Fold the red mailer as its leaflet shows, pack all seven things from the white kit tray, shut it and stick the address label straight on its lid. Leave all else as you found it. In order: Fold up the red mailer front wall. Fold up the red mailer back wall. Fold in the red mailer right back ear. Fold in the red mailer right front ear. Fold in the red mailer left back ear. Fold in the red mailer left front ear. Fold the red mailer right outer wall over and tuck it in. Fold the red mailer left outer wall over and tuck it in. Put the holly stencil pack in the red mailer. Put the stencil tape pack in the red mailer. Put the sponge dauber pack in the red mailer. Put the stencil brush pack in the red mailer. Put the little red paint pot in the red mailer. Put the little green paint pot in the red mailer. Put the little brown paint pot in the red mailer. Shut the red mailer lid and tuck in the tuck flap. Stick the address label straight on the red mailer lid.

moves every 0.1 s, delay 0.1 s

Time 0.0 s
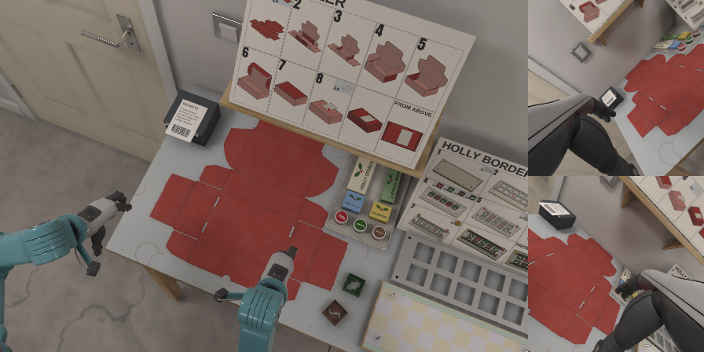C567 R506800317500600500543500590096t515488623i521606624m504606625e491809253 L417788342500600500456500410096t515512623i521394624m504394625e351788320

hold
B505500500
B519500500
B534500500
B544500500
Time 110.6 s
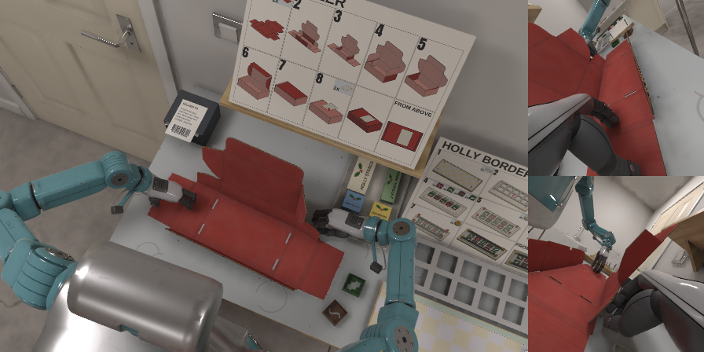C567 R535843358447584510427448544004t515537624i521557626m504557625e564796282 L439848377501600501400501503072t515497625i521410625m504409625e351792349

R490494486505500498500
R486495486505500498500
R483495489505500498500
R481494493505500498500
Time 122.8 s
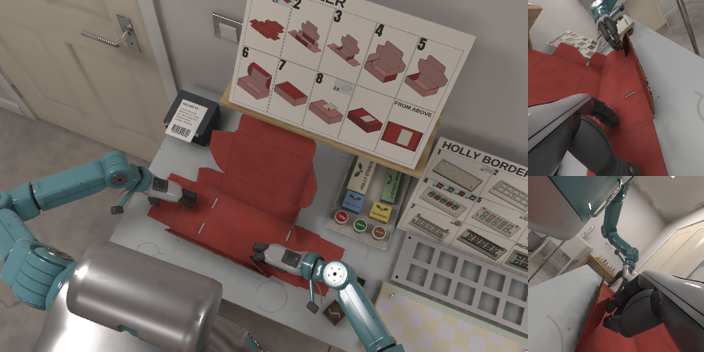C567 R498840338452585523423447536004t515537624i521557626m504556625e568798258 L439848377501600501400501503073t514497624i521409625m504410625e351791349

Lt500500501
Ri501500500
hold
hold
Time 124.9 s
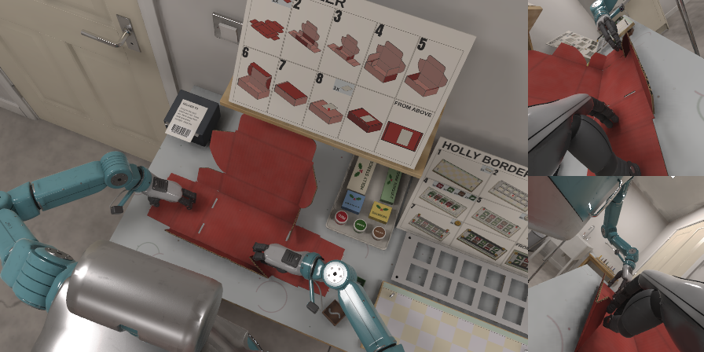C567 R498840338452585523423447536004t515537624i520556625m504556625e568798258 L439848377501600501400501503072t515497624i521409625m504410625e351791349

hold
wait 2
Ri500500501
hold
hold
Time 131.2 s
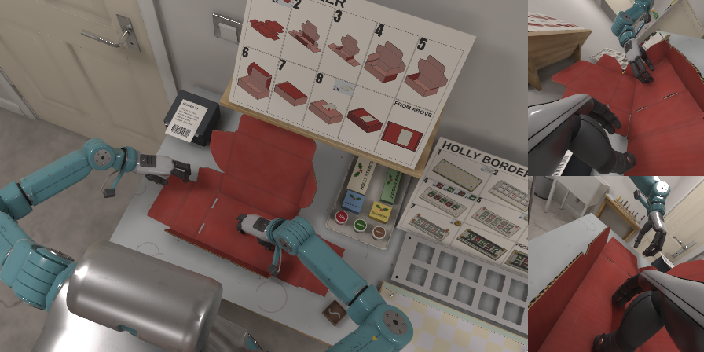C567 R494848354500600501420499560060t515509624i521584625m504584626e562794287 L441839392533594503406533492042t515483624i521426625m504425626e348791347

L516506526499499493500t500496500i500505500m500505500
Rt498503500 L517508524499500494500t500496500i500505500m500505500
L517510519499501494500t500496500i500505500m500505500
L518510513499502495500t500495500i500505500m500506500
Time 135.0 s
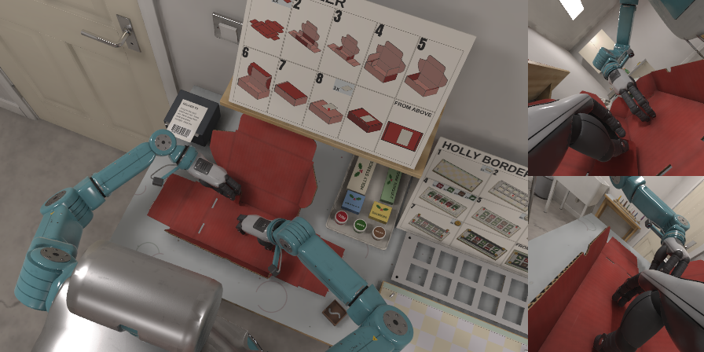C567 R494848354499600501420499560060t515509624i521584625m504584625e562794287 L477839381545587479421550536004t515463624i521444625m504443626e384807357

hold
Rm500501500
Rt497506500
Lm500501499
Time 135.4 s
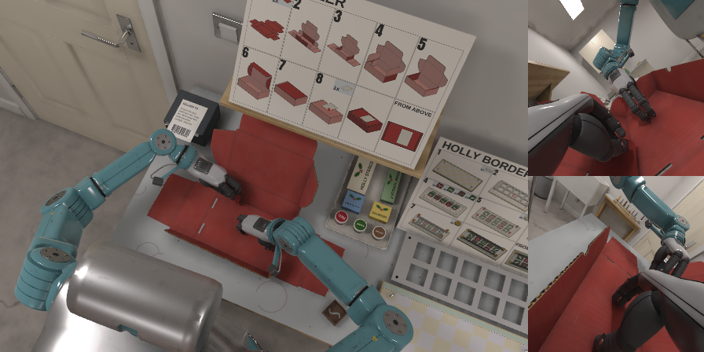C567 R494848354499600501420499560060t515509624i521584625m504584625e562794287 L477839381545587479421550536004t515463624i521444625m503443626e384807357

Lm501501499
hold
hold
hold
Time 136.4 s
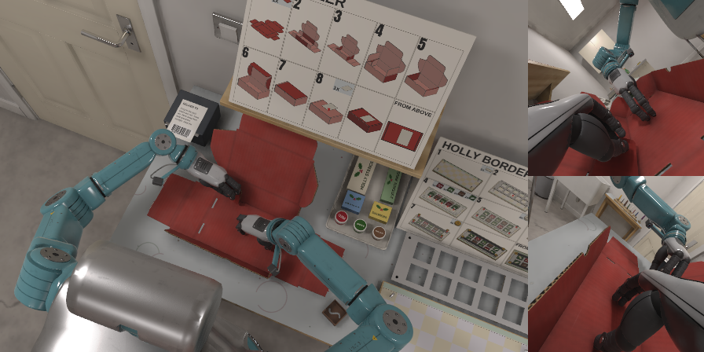C567 R494848354500600501420500560060t515510625i521584625m504585625e562794288 L477839381545587480421550536004t515463624i521444625m504444625e384807357

Rt500506499i500496500m500497499 Lm500499500
Rt500508499i500494500m500496499
Rt500507500i500496500
Rt500506500i500499500m500500501
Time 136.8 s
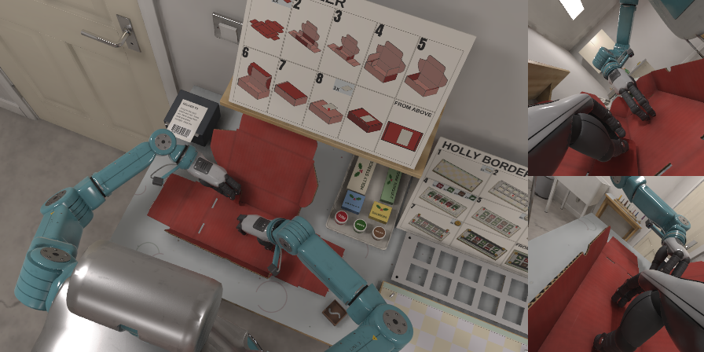C567 R494848354500600501420499560057t516509624i521581625m504582624e562794288 L477839381545587479421550536004t515463624i521444625m504444625e384807357

Rt500505500
Rt500504500i500501500
Rt500503500i500502500m500501500
Rt500502500
Rm500502500 Lm499499500
hold
Rt499502500i500502500
Lm500500501
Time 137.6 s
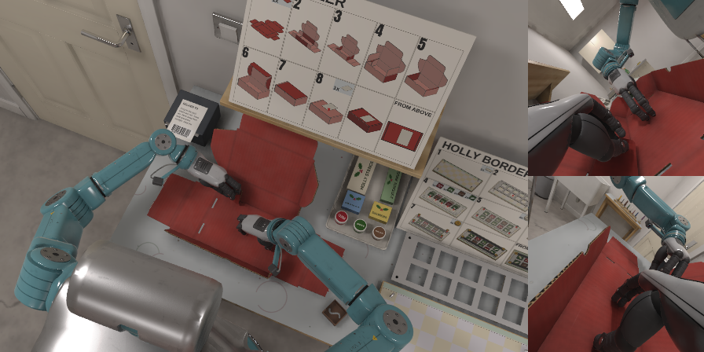C567 R494848354500600501420499559058t516509624i521582625m504583625e562794287 L477839381545587479421550536004t515463624i521444625m504443625e384807357

Rt499501500
hold
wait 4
Lm501500500
hold
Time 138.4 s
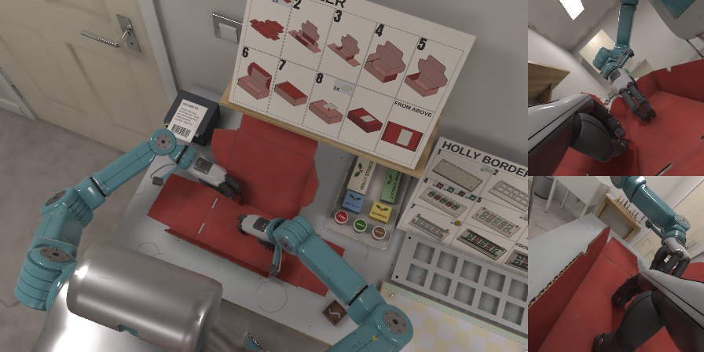C567 R494848354500600501420499559059t516509624i521583625m504583625e562794287 L477839381545587480421550536004t515463624i521444625m504444626e384807357

Lm501500499
R501506499 Lm500500499
L496499499
L487495497
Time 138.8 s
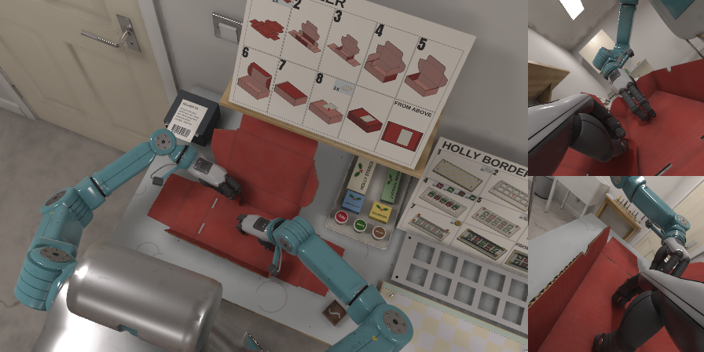C567 R494848354500600501420499559059t516509624i521583625m504583625e562794287 L477839381545587479421550536004t515463624i521444625m505444625e384807357

L479493497
L475494499
L475497503
L476499507
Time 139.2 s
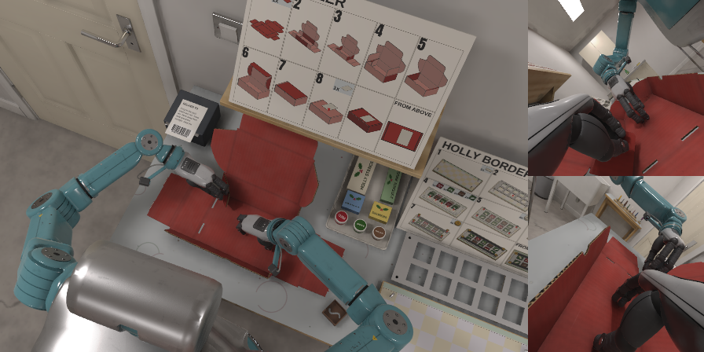C567 R494848354500600501420499559059t516509624i521583625m504583625e562794287 L468836380545587480421550536004t515463624i521444625m504444625e377806356

L476502512499499500500
L476506518499496500500e488493500
L476504514499496500500
L475497502499499499500
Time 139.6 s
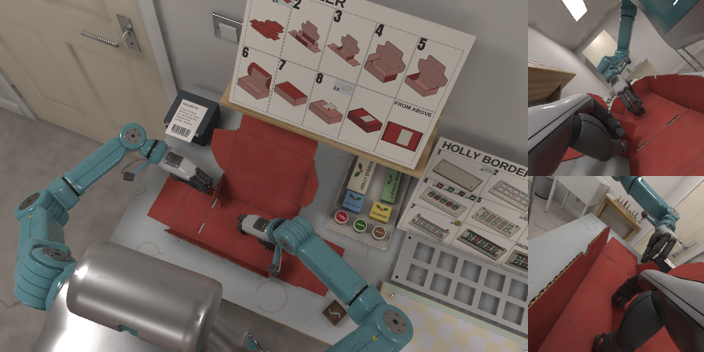C567 R494848354500600501420499559059t516509624i521583625m504583625e562794287 L457838385546587481420550533004t515463624i521444625m504444625e371804355

L475492492499503498500
L475491489500504498500
L481493492500503498500
hold
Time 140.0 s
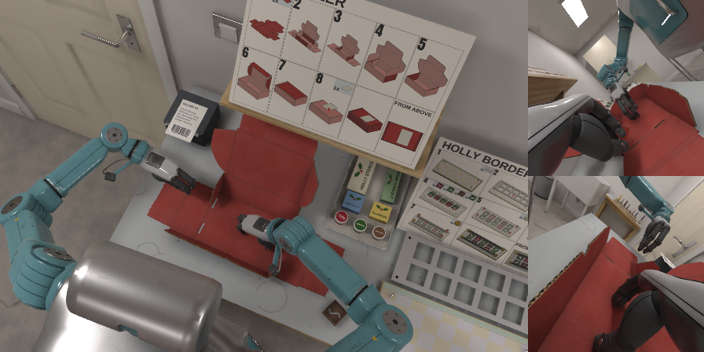C567 R494848354500600501420499560059t516509624i521583625m504583625e562794287 L447834382548585479422552535004t515463624i521444625m504444625e363801352

L499499500
hold
hold
L488499486502500499500
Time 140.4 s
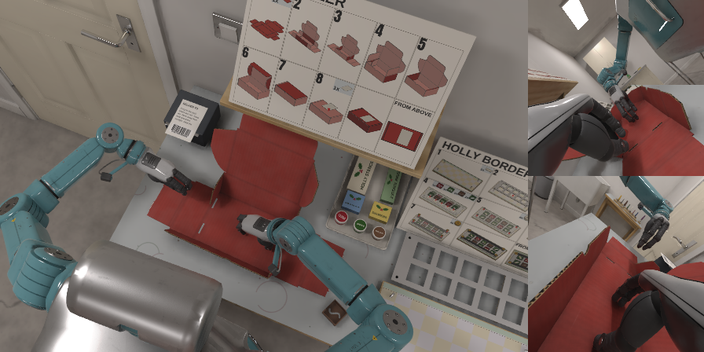C567 R494848354500600501420499559059t516509624i521583625m504583625e562794287 L446834382548585478423553535004t515463624i521444625m504444625e361800351

L475499472505500498500
L471499465506500497500
L475499464506500497500
L480502461507500497500e465478471
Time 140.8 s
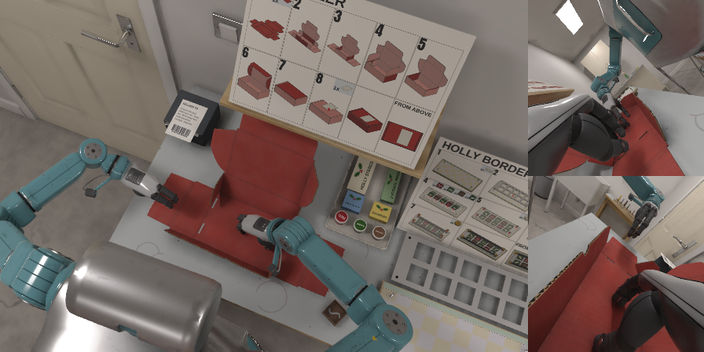C567 R494848354500600501420499560059t516509624i521583625m504583625e562794287 L437833371551585484424553539004t515463624i521444625m504444625e350796342

L483506458507500496500
L488511457507500496500
L495517461508500496500
L507524473
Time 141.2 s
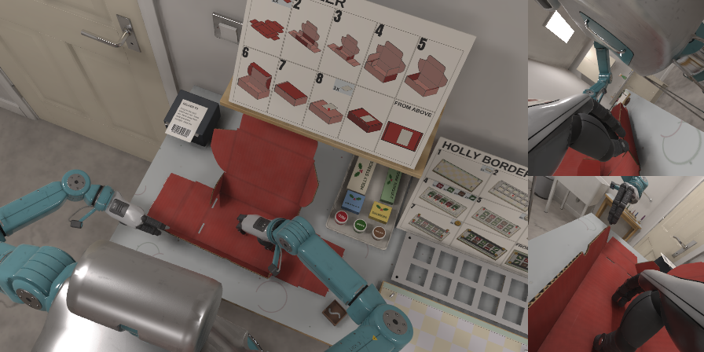C567 R494848354500600501420499560059t516509624i521583625m504583625e562794287 L431836354555583494427552544004t515463624i521444625m504444625e337788329

L517527486502501499500
L517520498
L511511506
L505502511498500501500e506503510
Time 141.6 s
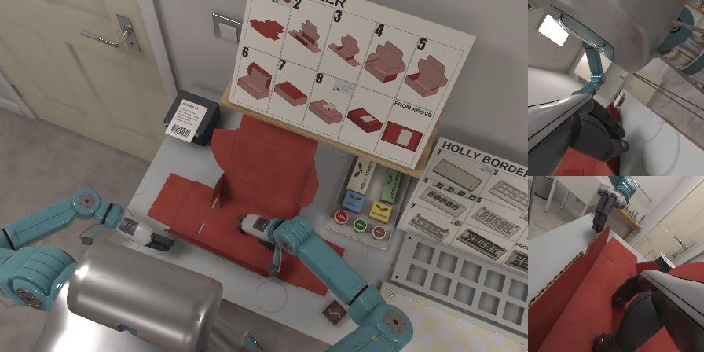C567 R494848354500600501420499559059t516509624i521583625m504584625e562794287 L436845349557582497428551547004t515463624i521444625m504444625e340795324

L501497514496500502500
L500495516495500503500
L502494516495500502500
L505494518495499502500m500500501
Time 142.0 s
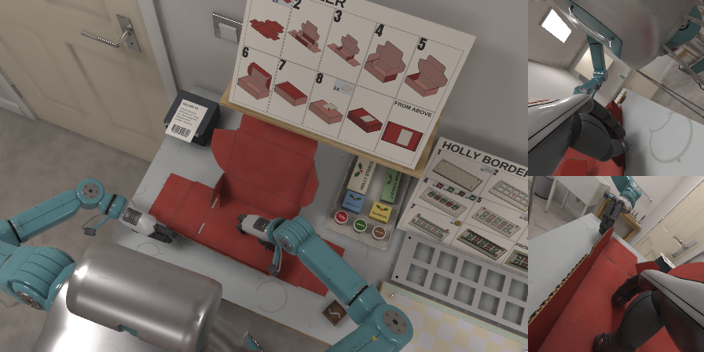C567 R494848354500600501420499560059t516509624i521583625m504583625e562794287 L437844354555583492427552544004t515463624i521444625m504444625e342796329

L508493517495500502500
L511493516495500503500m499500501
L514494515495500503500m499500500
L518494512495500502500
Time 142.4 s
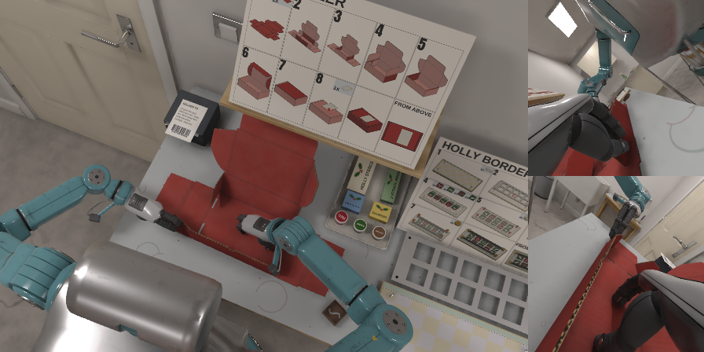C567 R494848354500600501420499560060t516509624i521583625m504583625e562794287 L440841361552585486425552540004t515463624i521444625m504444626e346798335

L521493510495499502500
L523494505495499502500
L523495502495500502500
L521496499m500498500
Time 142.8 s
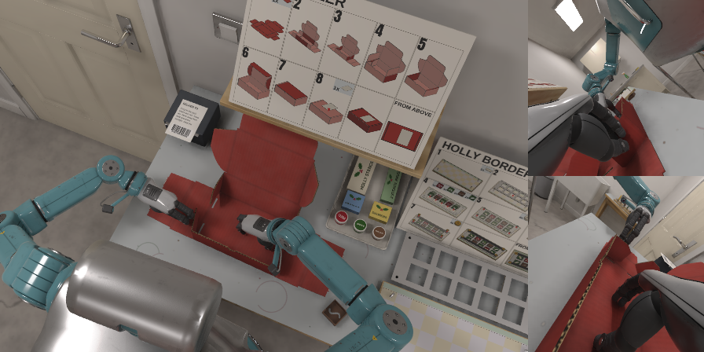C567 R494848354500600501420499560060t516509624i521583625m504583625e562794287 L449839364549585480423553536003t515463624i521444625m504445625e353802341

L519497497
L518498493
L518499491
L516501489i500498501
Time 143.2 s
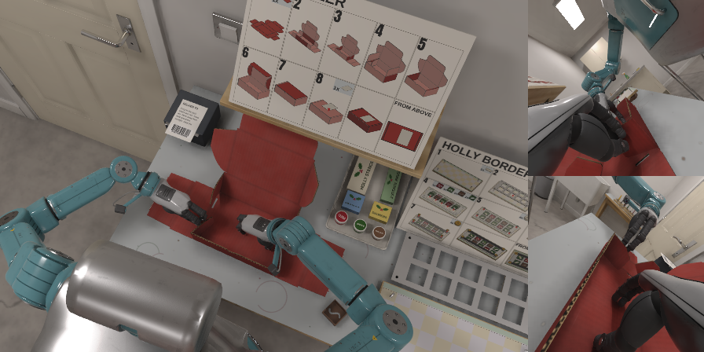C567 R494848354500600501420499560060t516509624i521583625m504583625e562794287 L457837362548585479423553535003t515463624i521446624m504443625e359804343

L514502488m500501500
L511503487i501497501e502502500
L509504487i501498501
L507504487
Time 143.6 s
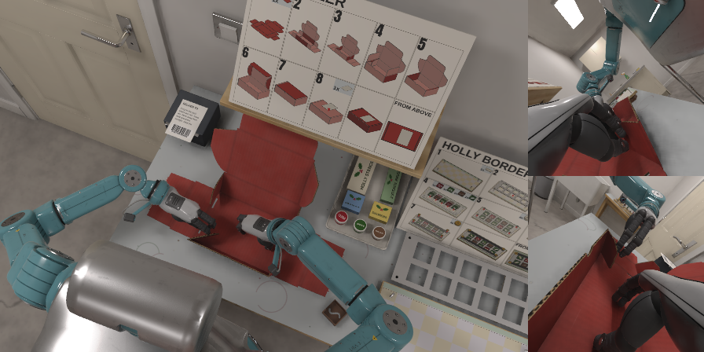C567 R494848354500600501420499560060t516509624i521583625m504583625e562794287 L462838356549585479423553535004t515463624i521444625m504444625e361806343

L506504488
L504503492
hold
hold
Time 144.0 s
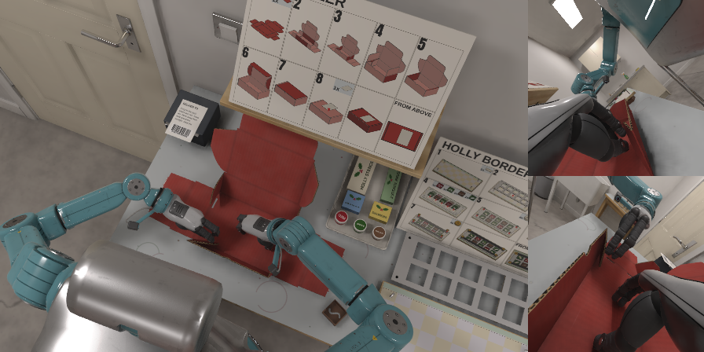C567 R494848354500600501420499560060t516509624i521583625m504583625e562794287 L464839352549585479423553535004t515463624i522443626m504444625e361807342

hold
Li499499500
Li499500500
hold
hold
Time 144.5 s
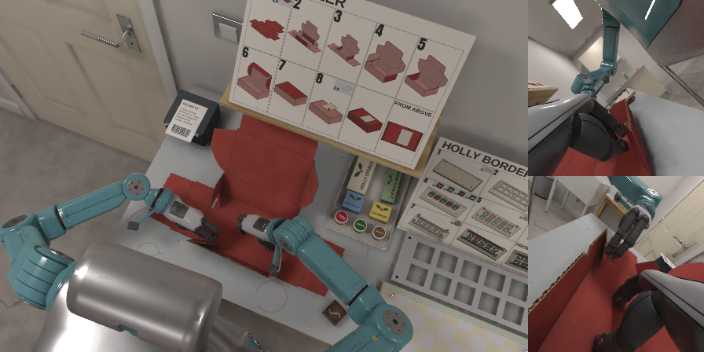C567 R494848354500600501420499560060t516509624i521583625m504583625e562794287 L464839352549585479423553535004t515463624i521443626m504444625e361807342

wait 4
Li501501500
hold
hold
hold
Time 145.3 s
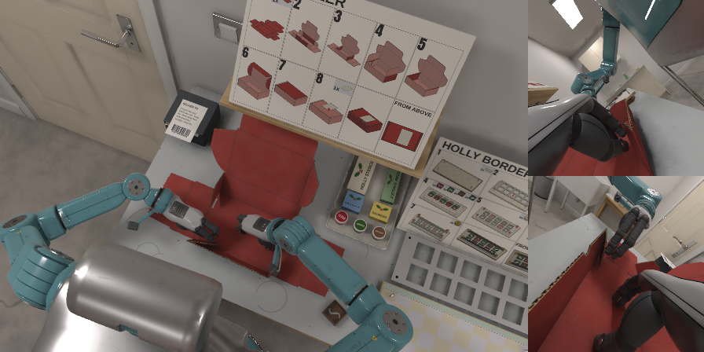C567 R494848354500600501420499560060t516509624i521583625m504583625e562794287 L464839352549585479423553535004t515463624i521444626m504444625e361807342

Li500500499
hold
hold
hold
hold
hold
hold
Li499500501
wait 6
Li501499500
hold
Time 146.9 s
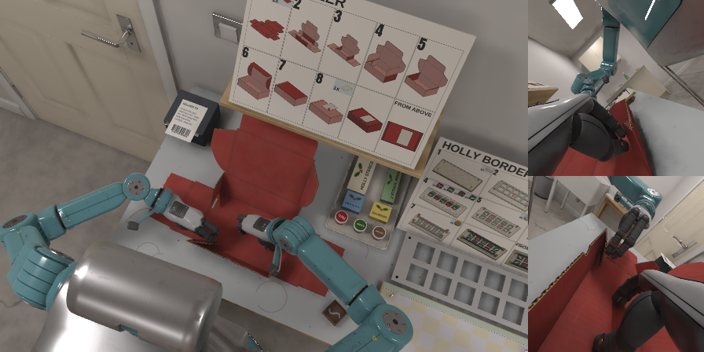C567 R494848354500600501420499560060t516509624i521583625m504583625e562794287 L464839352549585479423553535004t515463624i520444626m504444625e361807342

hold
hold
hold
L496497509i500500499
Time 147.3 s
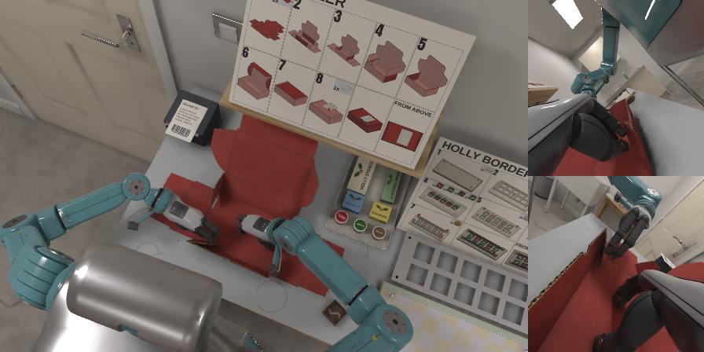C567 R494848354500600501420499560060t516509624i521583625m504583625e562794287 L464840352549585479423553535004t515463624i521443626m504444625e361807342

L491495518
L486495521
L483496520
L480498517i500500501
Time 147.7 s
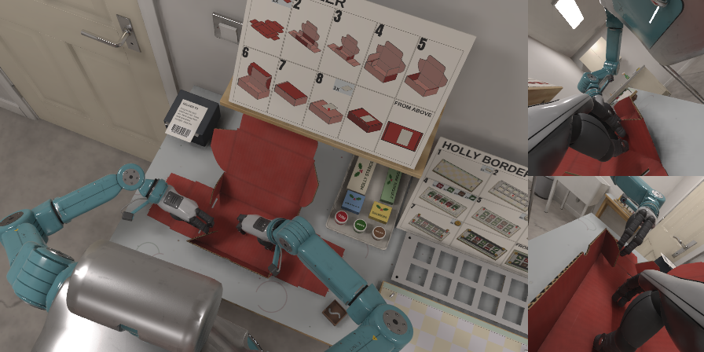C567 R494848354500600501420499559060t516509624i521583625m504584625e562794287 L460838359549585479423553535004t515463624i521444625m504444625e360806343

L478501513
L477504508501500500500
L479504506502500500500
L485497510503499503500
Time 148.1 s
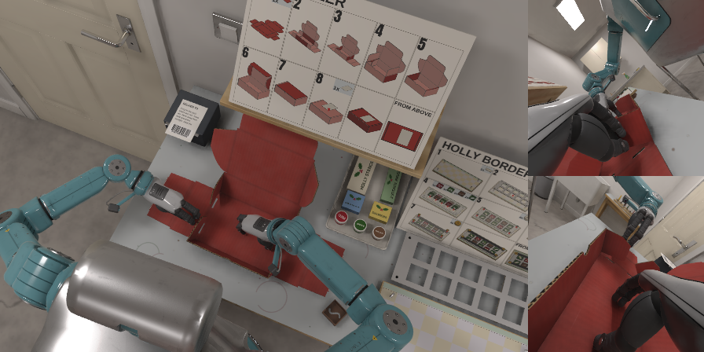C567 R494848354500600501420499559060t516509624i521583625m504584625e562794287 L450838364549585480423553536004t515463624i521444626m504444625e356803343

L493489516502498507500
L497484520502497510500
L498485519502498509500
L499491512501499506500
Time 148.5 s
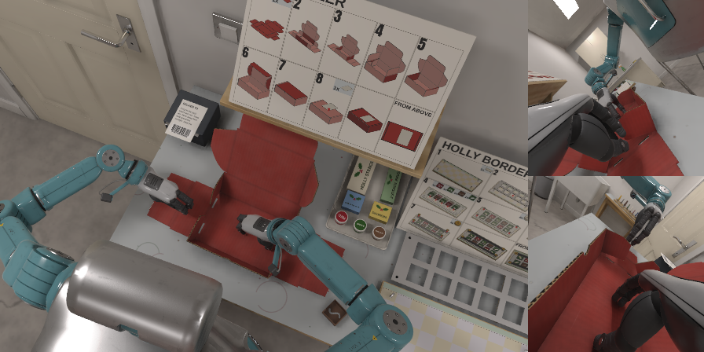C567 R494848354500600501420499560060t516509624i521583625m504584625e562794287 L447834370540590484417543535004t515463624i521444626m504444625e353798346

L500497505500499502500
hold
hold
hold
hold
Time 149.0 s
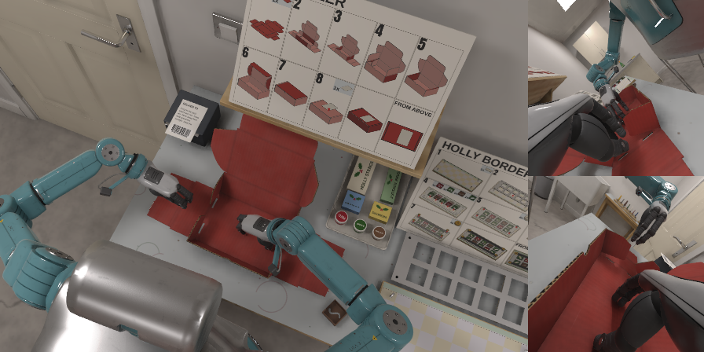C567 R494848354500600501420499559060t516509624i521583625m504584625e562794287 L447832372538591485415541534004t515463624i521444626m504444625e354796348

hold
hold
L501500500
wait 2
L500501500
hold
R501496499t499500500i500502500m500502500 Lt500505500i500495500m500494500
R502479499500499501500t499494501i500507501m500507501 Lt500511500i500489500m500489500
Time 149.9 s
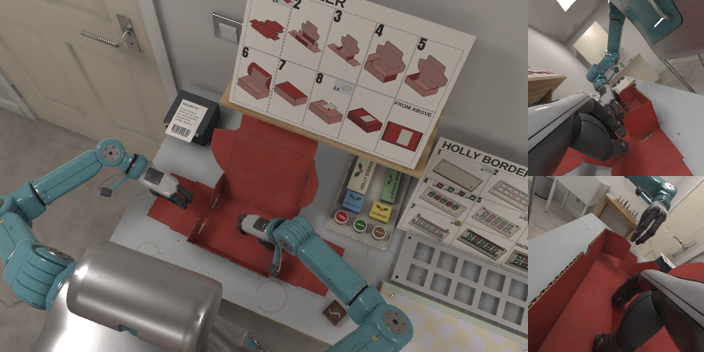C567 R494848354500600501420499559059t516509624i521584625m504584625e562794287 L447832372538591485415541534004t515463624i521444626m504444625e354796348

R505460500501498503500t500487500i500513500m500513500 Lt500516500i500484500m500484500
R511450498502497503500t500487500i500513500m500513500 Lt500518500i500482500m500482500
R517455496503496504500 Lt500518500i500482500m500482500
R522466495503495504500t500496500
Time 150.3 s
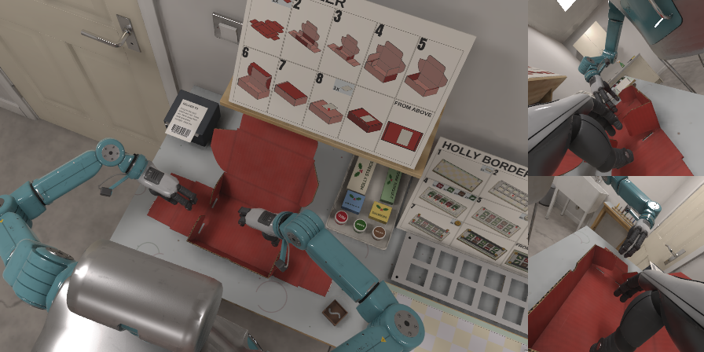C567 R498832354497600503418495557085t515497624i521598626m504597625e566789287 L447832372538591485415541534040t515481625i521425626m504425625e354796348

R529479494502495504500 L506494501501500503500
R536490491502495504500 L517483504504500509500
R542498489502495504500 L527480504505499513500
R548501487502495504500e513490469 L532486501505499513500t500501500
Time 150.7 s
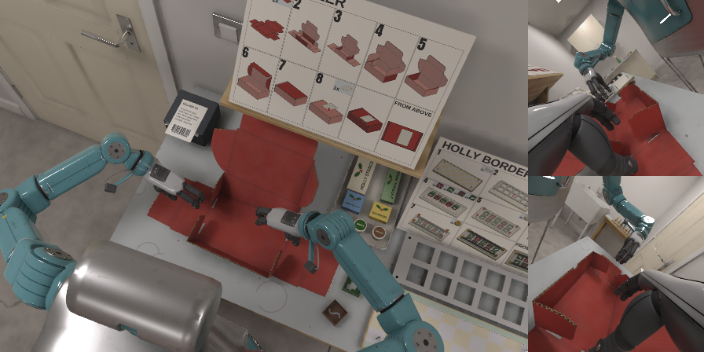C567 R510824351490599506414488550089t515494625i521599626m504599625e573783279 L451828373530595488412532536059t515490625i521416626m504416625e356795351

R548501488502495504500 L537494495505499512500
R545502489501496504500 L543499490505499511500
R540509491501496503500 L544503488504499510500
R537518493501497502500 L538506488504499509500
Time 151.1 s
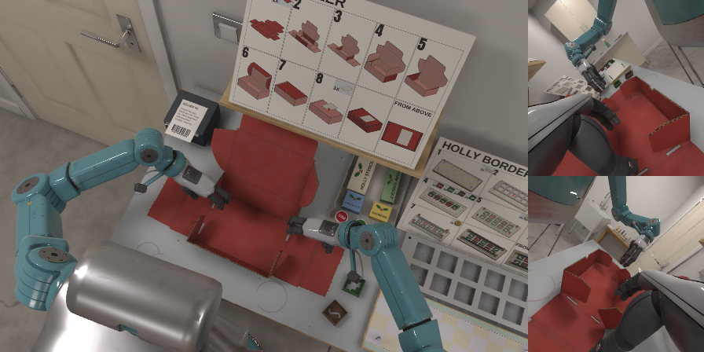C567 R530825346484598508412482544089t515494625i521599626m504599625e578780266 L467826371513599495408514536060t515491625i521416626m504416625e371796361

R534529495501498502500 L529516489503499507500
R531538495501498502500 L520531491502500506500
R523533497501498502500 L513542494502500504500
R511517499 L507545496
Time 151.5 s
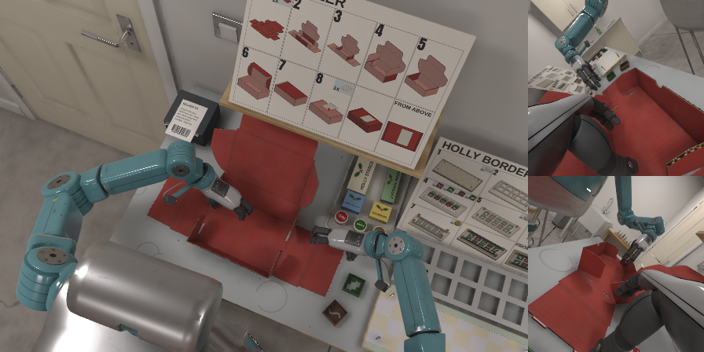C567 R543838344480598509411478541089t515494625i521599626m504599625e577783263 L478836367502600499407503535060t515491625i521416626m504416625e386800364

R503504500 L503537497501500501500
L500522498
L500510500
L500507501
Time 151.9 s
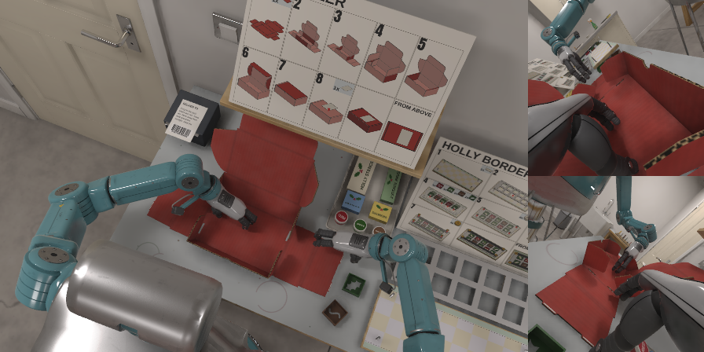C567 R545840343479597509411477540089t515494625i521599626m504599625e576785263 L479848366501600500406501535060t515491625i521416626m504416625e388804360

L499508501
hold
Lt499498500
Li499499500m501500501
Lt499497500
Lm501499501
L498508500
hold
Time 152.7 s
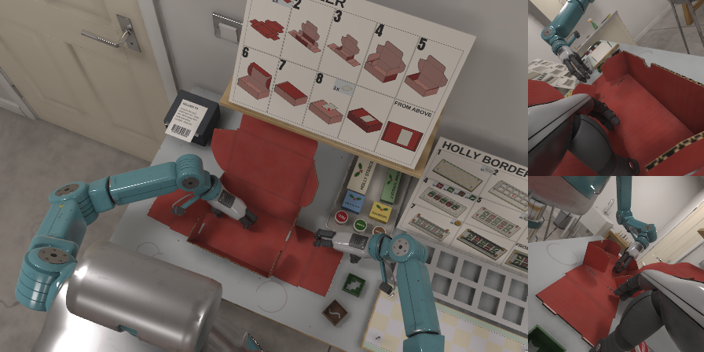C567 R545840343480597509411478540089t515494625i521599626m504599625e576785263 L479848366501600500406501535061t516492624i521416625m504416625e389804360

R501500501 Lt498496500
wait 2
Lt497496500
Lt497495500
Lm500499501
Rt500499500i499501500m500494500
Rt500497499i497503499m500472493
Rt500495499i495505499m501451472 Lt497494500
Rt500495499i495505499m502455457 Lm500499500
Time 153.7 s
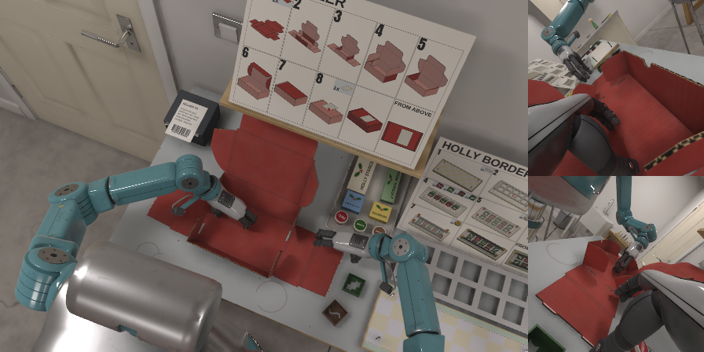C567 R545840343480597509411478540086t515493624i520600625m504589624e576785263 L479848366501600500406501535061t516492624i521416625m504416625e388804360

Rm502475459
Rt501498499m501492480 Li501500499
Rm500498493 Lt497494500
Rt500499500m500500496 Li501500500
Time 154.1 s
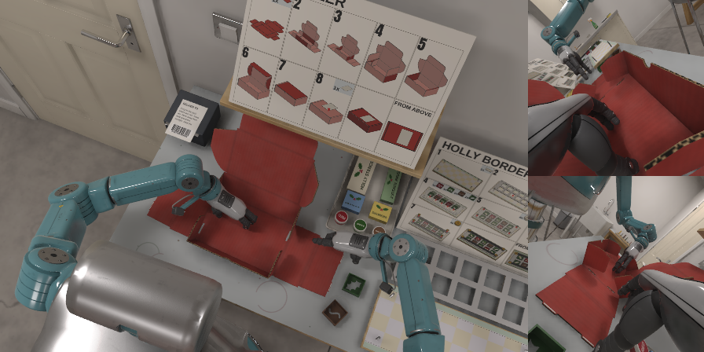C567 R545840343480597509411478540070t515489623i515604624m506544579e576785263 L479848366501600500406501535061t516491624i521415625m504415625e388804360

Ri500502499m500500496 Lt496494500
Li500500501
Lm500500501
Lt496494500i499501500
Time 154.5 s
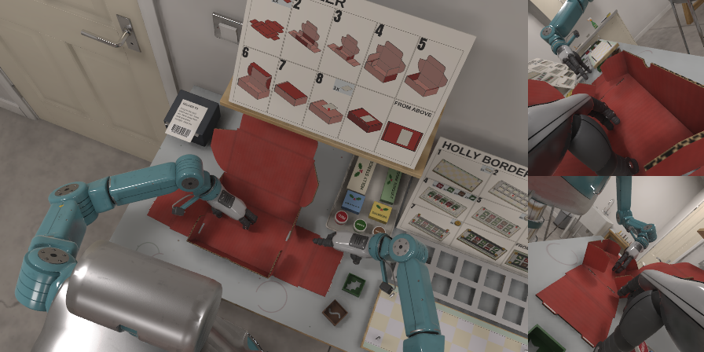C567 R545840343480597509411478540070t515488623i515602625m506544575e576785263 L479848366501600500406500535061t515491624i522415625m504415625e389804360

hold
Lm500500501
Lt496493500
Lm500501501
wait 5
Lt496492499
hold
hold
Rt500510501i500496500
Rt500515501i500490500 Lt498494500
Rt500515499i500490500 Lt499495500
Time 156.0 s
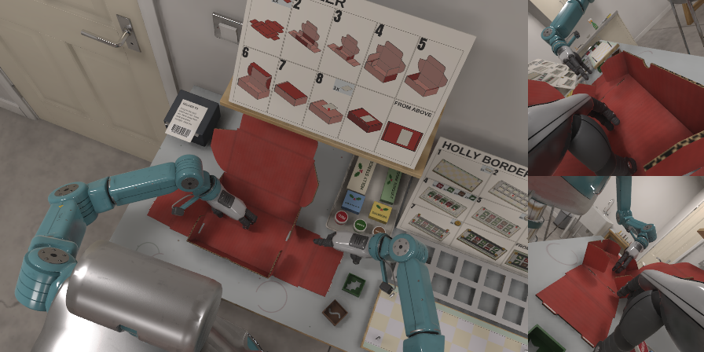C567 R545840343480597509411478540067t515490623i515600626m506543575e576785263 L479848366501600500406501535058t514489624i521416625m504416625e388804360

Rt500512494i500494498
Rt500512487i499493490 L499508500499500500500t499496500
Rt500511484i500489482
Rt500504491i501490484 Lt500496500
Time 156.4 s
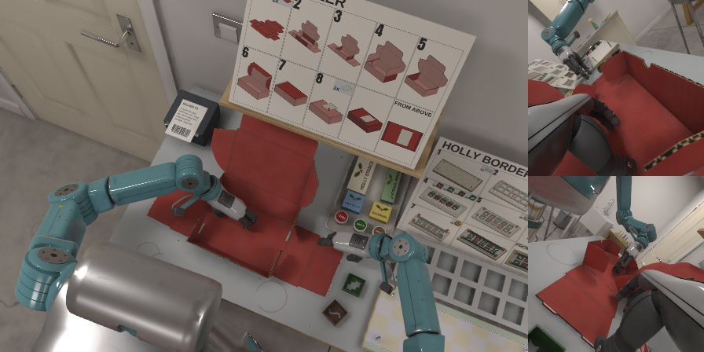C567 R545840343480597509411478540041t515509618i515587623m506543575e576785263 L479848366501600500406501535058t514489624i521416625m504416625e388804360

Rt500504494i500497493 Lm501500500
Rt500501500 Lt500497500
Rt501508499i501494500m500500498 Lt501497500
Rt500500499i500500499m501500500 Lt501497501
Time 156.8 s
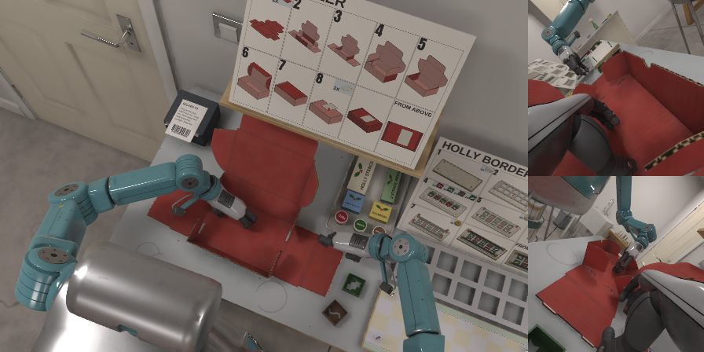C567 R545840343480597509411478540030t516516608i516579609m506543575e576785263 L479848366501600500406501535058t514489624i521416625m505416625e388804360

Rt500505499i501494498m500500498 Lt501498501m500500501
Rt500498499i500501499m500500501
hold
L498509500m499499500
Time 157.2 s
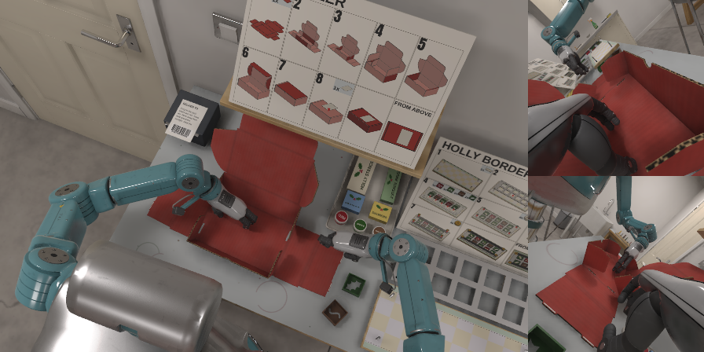C567 R545840343480597509411478540024t516520607i516574608m506543573e576785263 L479848366501600500406501535058t514489625i521416625m505416625e389804360

hold
Lt501499500
hold
R500503501 Lt502499500
R501508501 Lt502500500
